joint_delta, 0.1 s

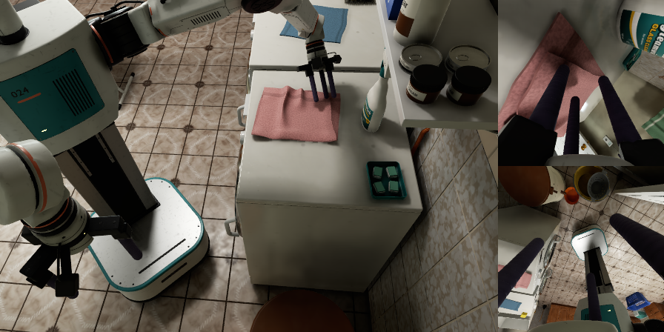R joints 146 19 43 91 117 91 -9, 591 -96 1212, 0 -1 -100, 41 -91 0, 116. L joints 119 47 -58 83 -122 93 -54, 376 747 894, 64 -27 -72, 77 26 59, 55. Torso joints 784. Camera 951 -16 1789, -48 33 -81, 64 77 -5

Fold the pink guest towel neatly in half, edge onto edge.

L494505507496503496499500
